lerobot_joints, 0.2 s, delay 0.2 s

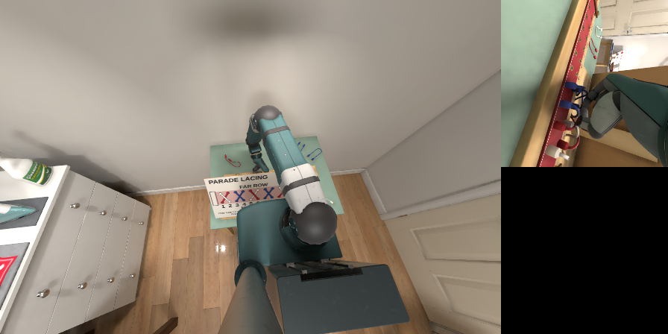R joints -12 81 79 75 121, 374 86 50, -57 41 -72, -58 -82 -1, 0, tips 16 37 106, 19 50 108, 7 45 63. Torso joints 833. Base. Head -6 63. Camera 2 167 965, 45 -4 -89, -10 -100 0
{"j1.pos": -11.7, "j2.pos": 81.4, "j3.pos": 78.6, "j4.pos": 74.9, "j5.pos": 121.4, "grip.pos": 0, "thumb_x.pos": 16.1, "thumb_y.pos": 37.5, "thumb_z.pos": 106.2, "index_x.pos": 19.2, "index_y.pos": 50.4, "index_z.pos": 108.0, "middle_x.pos": 6.8, "middle_y.pos": 45.0, "middle_z.pos": 63.2, "t1.pos": 833.4, "forward.pos": 0.0, "left.pos": 0.0, "turn_left.pos": 0.0, "pan.pos": -5.6, "tilt.pos": 63.1}

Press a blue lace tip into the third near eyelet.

{"j1.pos": -11.6, "j2.pos": 81.9, "j3.pos": 77.8, "j4.pos": 75.2, "j5.pos": 121.3, "grip.pos": 0, "thumb_x.pos": 18.5, "thumb_y.pos": 45.5, "thumb_z.pos": 102.2, "index_x.pos": 21.2, "index_y.pos": 42.8, "index_z.pos": 103.2, "middle_x.pos": 6.8, "middle_y.pos": 45.1, "middle_z.pos": 63.1, "t1.pos": 833.2, "forward.pos": 0.0, "left.pos": 0.0, "turn_left.pos": 0.0, "pan.pos": -5.7, "tilt.pos": 63.1}
